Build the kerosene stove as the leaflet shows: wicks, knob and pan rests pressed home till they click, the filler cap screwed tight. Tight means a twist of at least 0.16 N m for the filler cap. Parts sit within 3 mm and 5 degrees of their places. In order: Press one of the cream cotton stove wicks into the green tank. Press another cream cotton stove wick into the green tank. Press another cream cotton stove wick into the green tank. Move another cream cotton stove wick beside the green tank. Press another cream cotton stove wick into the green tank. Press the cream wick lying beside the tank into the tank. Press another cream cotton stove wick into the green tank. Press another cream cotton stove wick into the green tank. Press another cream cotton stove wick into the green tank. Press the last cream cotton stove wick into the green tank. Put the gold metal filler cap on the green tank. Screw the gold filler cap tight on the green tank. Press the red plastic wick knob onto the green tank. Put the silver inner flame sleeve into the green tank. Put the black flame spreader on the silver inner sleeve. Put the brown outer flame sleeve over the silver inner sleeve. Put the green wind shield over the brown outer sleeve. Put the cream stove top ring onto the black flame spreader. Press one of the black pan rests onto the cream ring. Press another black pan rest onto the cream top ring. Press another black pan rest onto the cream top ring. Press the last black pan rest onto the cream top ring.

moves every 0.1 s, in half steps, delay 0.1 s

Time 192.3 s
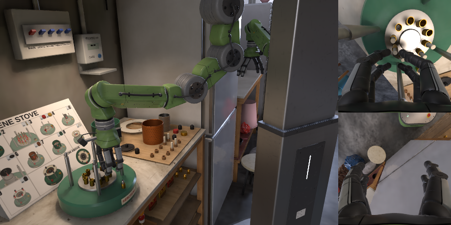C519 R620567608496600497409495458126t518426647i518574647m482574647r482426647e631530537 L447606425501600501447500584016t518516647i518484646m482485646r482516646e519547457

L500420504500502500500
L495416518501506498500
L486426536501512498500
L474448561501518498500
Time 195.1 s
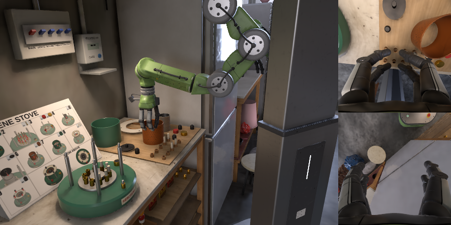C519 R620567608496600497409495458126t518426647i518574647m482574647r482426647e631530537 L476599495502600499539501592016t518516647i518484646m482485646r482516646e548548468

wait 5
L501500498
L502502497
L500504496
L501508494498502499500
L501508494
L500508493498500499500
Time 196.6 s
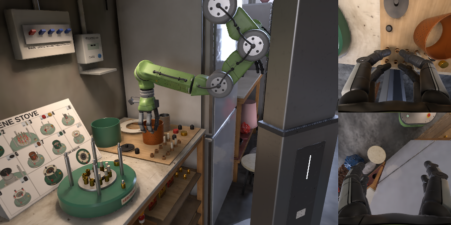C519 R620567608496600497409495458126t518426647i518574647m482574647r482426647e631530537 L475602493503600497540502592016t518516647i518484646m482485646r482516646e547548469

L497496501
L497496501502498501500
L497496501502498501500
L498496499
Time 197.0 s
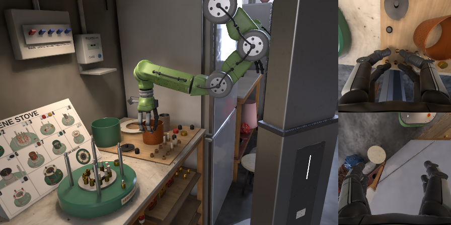C519 R620567608496600497409495458126t518426647i518574647m482574647r482426647e631530537 L474602494502600498539501592016t518516647i518484646m482485646r482516646e547548469

L500496500502500501500
L501498498
hold
hold
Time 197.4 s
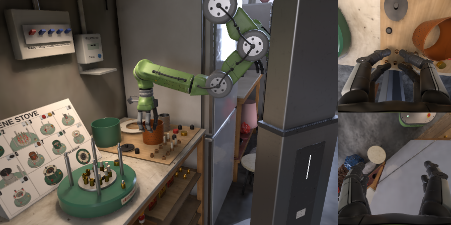C519 R620567608496600497409495458126t518426647i518574647m482574647r482426647e631530537 L474601494502600499539500592016t518516647i518484646m482485646r482516646e547548469

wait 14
L500500500
L498500503 B498500500
L495498509 B495500500
L496498511 B492500500
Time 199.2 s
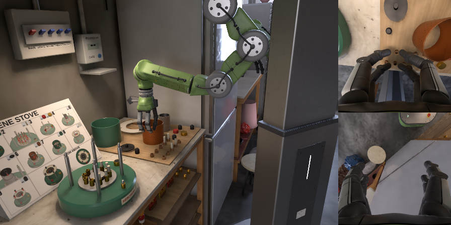C519 R621567608496600497409495458126t518426647i518574647m482574647r482426647e632530536 L474601494502600499539501592016t518516647i518484646m482485646r482516646e547548468

L494498515 B490500500
L492500518 B488500500
L490498522 B486500500
L491500525 B485500500
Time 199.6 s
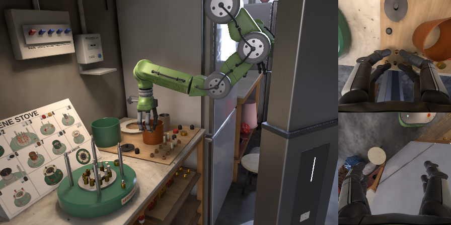C519 R623567603496600497409495458126t518426647i518574647m482574647r482426647e634530532 L474601494502600499539501592016t518516647i518484646m482485646r482516646e545548465

L489500528 B485500500
L488498525 B485500500
L488498525 B486500500
L490498522 B487500500
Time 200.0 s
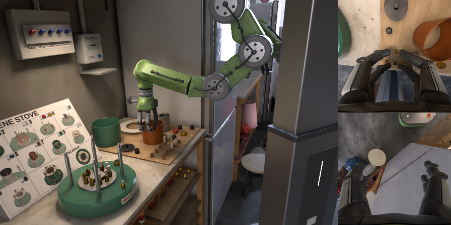C519 R625567597496600497409495458126t518426647i518574647m482574647r482426647e636530526 L474601494502600499539501592016t518516647i518484646m482485646r482516646e544549462

L491498520 B488500500
L493498517 B490500500
L495500513 B492500500
L497500510 B495500500
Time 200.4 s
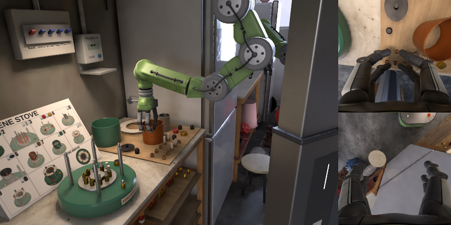C519 R627567593496600497409495458126t518426647i518574647m482574647r482426647e638530522 L474601494502600499539501592016t518516647i518484646m482485646r482516646e543549459

hold
hold
hold
L511500509500504500500
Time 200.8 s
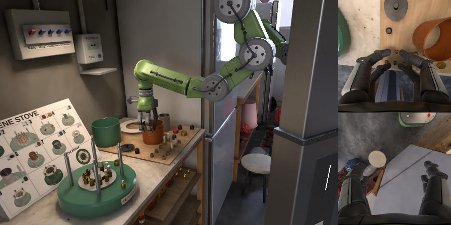C519 R627567593496600497409495458126t518426647i518574647m482574647r482426647e638530522 L474601494502600499539501592016t518516647i518484646m482485646r482516646e543549459

L522500517500510500500
L536500525500516500500
L546500533500518500500
L552502541500522500500
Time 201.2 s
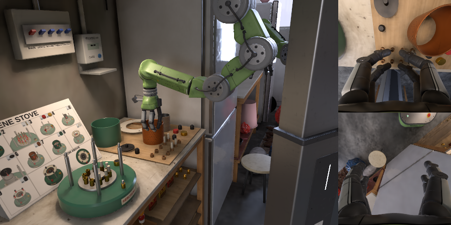C519 R627567592496600497409495458126t518426647i518574647m482574647r482426647e638530521 L481602500501600498548501588016t518516647i518484646m482485646r482516646e546549458

L555504545501524498500
L554510542501524498500
L548522537503520499500
L530542524502512501500
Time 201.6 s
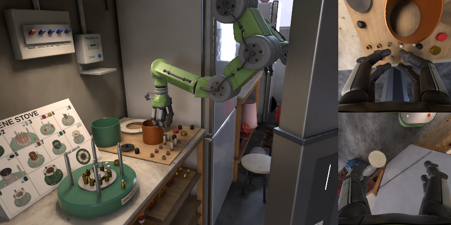C519 R627567593496600497409495458126t518426647i518574647m482574647r482426647e638530522 L492604510501600498562501578016t518516647i518484646m482485646r482516646e549550457

L513558510
L503560499501502498500
L499552497
L499538497
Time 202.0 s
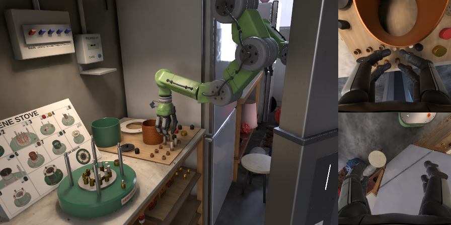C519 R627567593496600497409495458126t518426647i518574647m482574647r482426647e638530521 L493617511502600498564501577016t518516647i518484646m482485646r482516646e549554457

L501524498
L501512498
hold
hold
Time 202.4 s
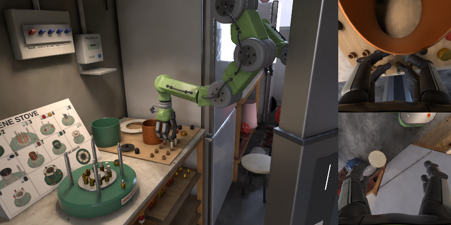C519 R627567593496600497409495458126t518426647i518574647m482574647r482426647e638530521 L493620511502600498564500577016t518516647i518484646m482485646r482516646e549555457

L501498498
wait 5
L500500496
hold
hold
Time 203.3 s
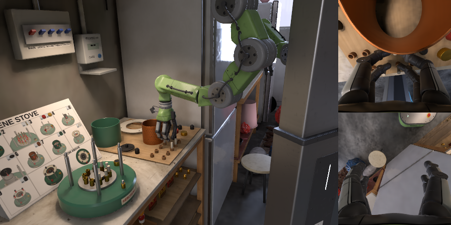C519 R627567593496600497409495458126t518426647i518574647m482574647r482426647e638530521 L493620511502600498564500577016t518516647i518484646m482485646r482516646e550555457

hold
L503500499
L503504499
L503506499
L500506500
L500502500
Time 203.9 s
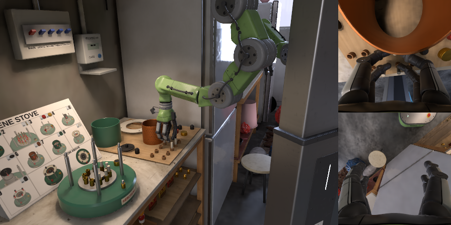C519 R627567593496600497409495458126t518426647i518574647m482574647r482426647e638530521 L494621511502600498564500577016t518516647i518484646m482485646r482516646e550555457

hold
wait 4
Lt500495500i500505500m500505500r500495500
hold
Lt500495500i500505500m500505500r500495500
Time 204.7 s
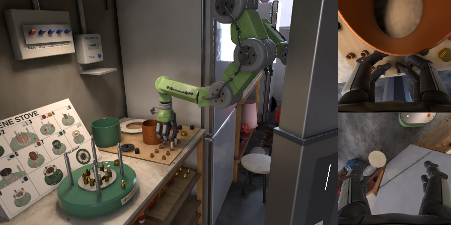C519 R627567593496600497409495458126t518426647i518574647m482574647r482426647e638530521 L494621511502600498564500577011t518514647i518486647m482487647r482514647e550555457

Lt500495500i500505500m500505500r500495500
Lt501500500i500501500m500505500r500495500
Lt500501500m500505500r500495500
Lt500497499i500504498m500502499r500498499
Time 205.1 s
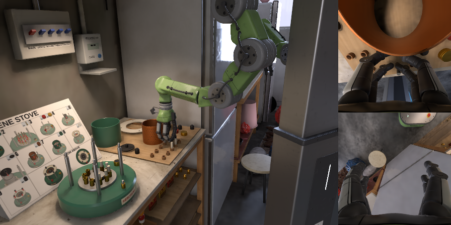C519 R627567593496600497409495458126t518426647i518574647m482574647r482426647e638530521 L494621511502600498564500577008t519512647i518488647m482493647r482508647e550555457

Lt500492497i500509497m500506497r500494497
Lt500489496i500513495m500510495r500490495
Lt500489495i500515493m500512494r500488494
Lt500490496i500515494
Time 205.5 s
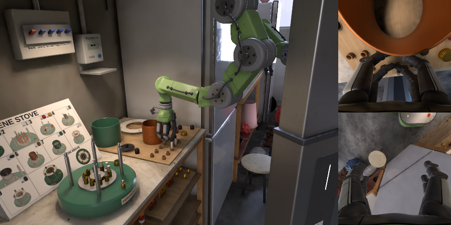C519 R627567593496600497409495458126t518426647i518574647m482574647r482426647e638530522 L494622511502600498564500577005t518510647i518489647m482494646r482506646e550555457

L501496498
L502490497
L501482498
L501476498
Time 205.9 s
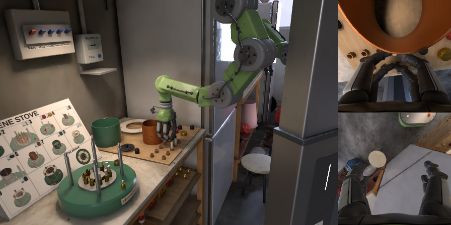C519 R627567593496600497409495458126t518426647i518574647m482574647r482426647e638530521 L494619511501600498564500577005t518510647i518489647m482494646r482506646e550554457

L501474498
L501472498
L501474498
L501478498
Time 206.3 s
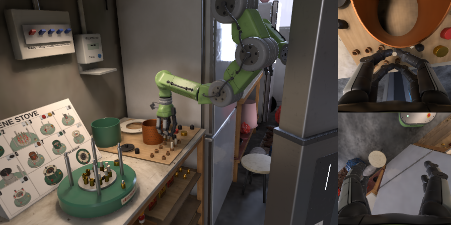C519 R627567593496600497409495458126t518426647i518574647m482574647r482426647e638530522 L494614511501600498564500577005t518510647i518489647m482494646r482506646e550553457

L501488498
hold
hold
L501478498
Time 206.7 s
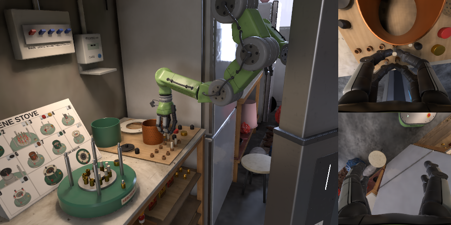C519 R627567593496600497409495458126t518426647i518574647m482574647r482426647e638530522 L494612511502600498564500577005t518510647i518489647m482494646r482506646e550553457

L499458495500498500500
L487450479500488500500
L473450459500478500500
L461458443500470500500
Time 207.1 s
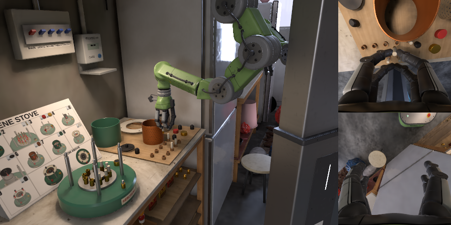C519 R627567593496600497409495458126t518426647i518574647m482574647r482426647e638530521 L491603507501600499558500582005t518510647i518489647m482494646r482506646e550550456

L454468435498466499500
L453480434498464499500
L451486433497464501500
L453490434499464502500
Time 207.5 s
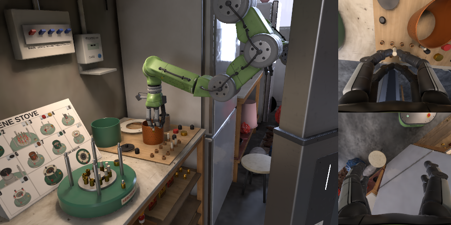C519 R627567593496600497409495458126t518426647i518574647m482574647r482426647e638530522 L481598492502600499534500594005t518510647i518489647m482494646r482506646e548548456

L453488434499462502500
L453490434498462499500
L453490434498464499500
L453488434499464502500
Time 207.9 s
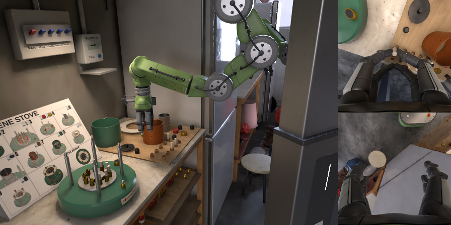C519 R627567593496600497409495458126t518426647i518574647m482574647r482426647e638530522 L471596480503600500511500599005t518510647i518489647m482494646r482506646e545547457

L453488434499464502500
L452490435499462502500
L452490435499462502500
L453490434497464501500
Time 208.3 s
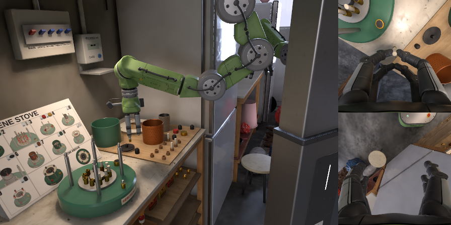C519 R627567593496600497409495458126t518426647i518574647m482574647r482426647e638530522 L459594464502600501479500598005t518510647i518489647m482494646r482506646e535546455

L453488434497464501500
L453488434499464502500
L452488435499464502500
L452488435499464502500
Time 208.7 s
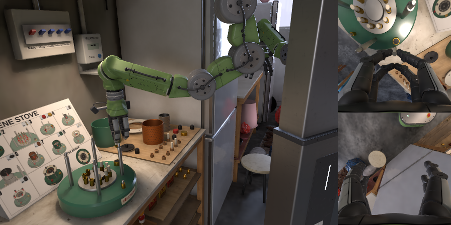C519 R627567592496600497409495458126t518426647i518574647m482574647r482426647e638530522 L449592450503600501454501589004t518510647i518489647m482494646r482506646e524544452

L453488434499464502500
L452492431499464502500
L448496426499466502500
L444504424499470502500
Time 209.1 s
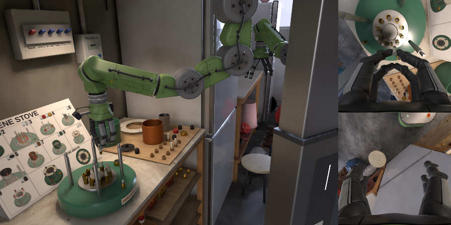C519 R627567592496600497409495458126t518426647i518574647m482574647r482426647e638530522 L438590435502600501432501573004t518510647i518489647m482494646r482506646e513541447

L445514427499476502500
L463534449499486502500i501514494
L484552475499492502500i501514494
L500550493i501514494
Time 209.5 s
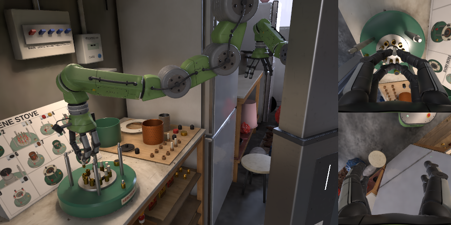C519 R627567592496600497409495458126t518426647i518574647m482574647r482426647e638530522 L429598424503600501423502564004t518510647i518489647m482494646r482506646e504540442

L503534499i501514494
L504516500i501514494
Li501514494
Li501514494
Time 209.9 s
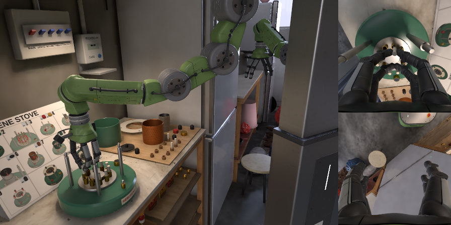C519 R627567593496600497409495458126t518426647i518574647m482574647r482426647e638530522 L429602424502600501423501564004t518510647i518489647m482494646r482506646e504541442

L503500499i501514494
Li501514494
Li502514494
Li502514494
Li502514494
L504496500i502514494
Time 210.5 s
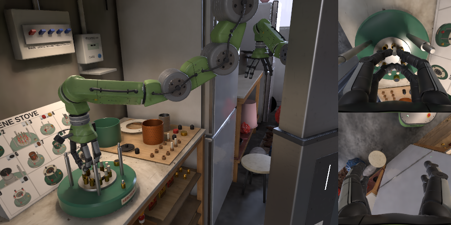C519 R627567592496600497409495458126t518426647i518574647m482574647r482426647e638530522 L429603424502600501423501564004t518510647i518489647m482494646r482506646e504542442

Li502514494
Li502514494
Li502514494
L503498499i502514494
Li502514494
L504500498i502514494
L505502496i502514494
L505504496i502514494
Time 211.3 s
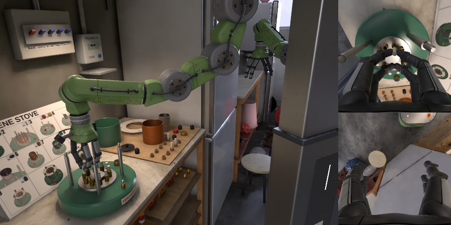C519 R627567592496600497409495458126t518426647i518574647m482574647r482426647e638530522 L429603424502600501423501564004t518510647i518489647m482494646r482506646e505542442

L504506498i502514494
L503508499i502514494
L503508499i502514494
L503508499i502514494
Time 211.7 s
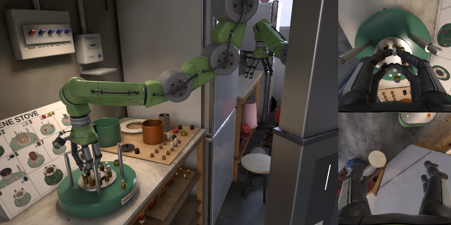C519 R627567592496600497409495458126t518426647i518574647m482574647r482426647e638530522 L430605423502600501423501564004t518510647i518489647m482494646r482506646e505542442

L503510499i502514494
L503512499i502514494
L503512499i502514494
L503510499i502514494
